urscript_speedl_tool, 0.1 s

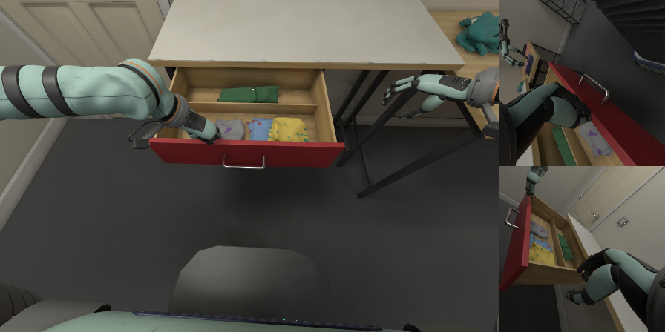R 335 328 307, -20 96 20, -68 -28 67, 34, tips 12 16 104, 18 63 105, 3 63 105. L -116 394 268, -15 94 31, -98 -19 10, 0, tips 12 -36 104, 18 -44 105, 3 -45 104. Base. Head 3 50. Camera 1244, -1 90 44, 100 1 0

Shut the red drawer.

speedl(in_tool([0.000, 0.000, 0.000, 0.00, 0.00, 0.00]), a=5) # right
rq_move(147) # right
set_thumb([0.000, 0.000, 0.000]) # right
set_index([0.000, 0.000, 0.000]) # right
set_middle([0.000, 0.000, 0.000]) # right
speedl(in_tool([0.098, 0.035, 0.065, 0.01, -0.17, 0.19]), a=5) # left
rq_move(255) # left
set_thumb([0.000, -0.037, -0.015]) # left
set_index([0.000, 0.020, -0.009]) # left
set_middle([0.000, 0.000, 0.000]) # left
set_base([0.000, 0.000, 0.00])
set_head([0.00, 0.00])
